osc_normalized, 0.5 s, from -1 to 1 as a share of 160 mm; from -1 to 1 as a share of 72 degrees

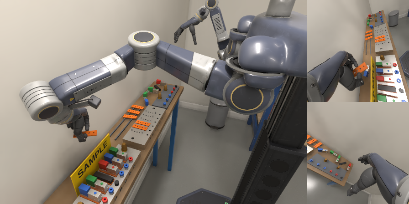R 375 -433 325, 0 0 -100, 100 0 0, 96, tips 15 -12 123, 21 106 124, 4 106 125, -13 107 122, -28 104 102. L 524 309 167, -10 -6 -99, -48 88 -1, 10, tips 17 -28 107, 18 -62 108, 7 -44 64, -10 -41 58, -22 -41 52. Base. Camera 156 661 581, 30 -80 -52, -93 -36 2

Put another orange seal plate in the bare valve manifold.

[0.000, -0.003, -0.001, 0.000, 0.000, 0.000, -1.00, 0.000, 0.000, 0.000, 0.000, 0.000, 0.000, 0.000, 0.000, 0.000, 0.000, 0.000, 0.000, 0.000, 0.000, 0.000, -0.215, -0.687, 0.025, -0.007, 0.041, -0.190, 1.00, 0.000, 0.000, 0.000, 0.000, 0.000, 0.000, 0.000, 0.000, 0.000, 0.000, 0.000, 0.000, 0.000, 0.000, 0.000, 0.000, 0.000, 0.000]
